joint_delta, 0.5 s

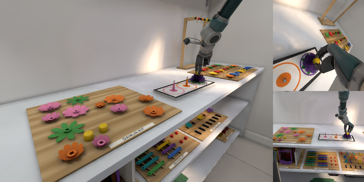R joints 17 93 -76 78 36 -26 114, 269 -709 78, 0 -1 -100, 32 -95 0, 18, tips 13 30 124, 24 62 125, 6 64 125, -10 42 56, -22 42 51. Torso joints 813. Base. Camera 100 158 261, 54 -77 -35, -82 -57 -2

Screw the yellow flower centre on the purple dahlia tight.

R512488520503569412508485t505521493i498491497m500491496r500501499l500500501
